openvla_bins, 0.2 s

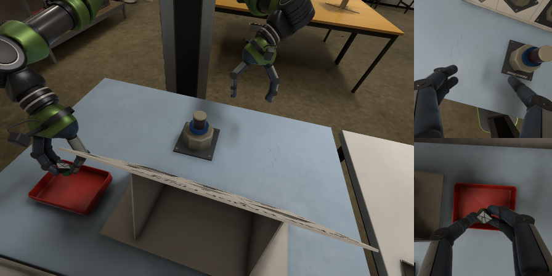R -328 68 459, -11 87 48, -99 -12 -2, 17, tips 0 -18 145, 12 16 146, -12 16 146. L 134 -130 590, -10 91 40, -100 -9 -3, 89, tips 0 54 145, 12 -52 147, -12 -52 146. Base. Camera 1316, 9 -66 -75

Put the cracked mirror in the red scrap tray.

129 136 137 128 128 128 4 128 128 128 128 128 128 128 128 128 128 128 128 128 128 128 181 128 128 128 128 128 128 128 128 128 128 128 128
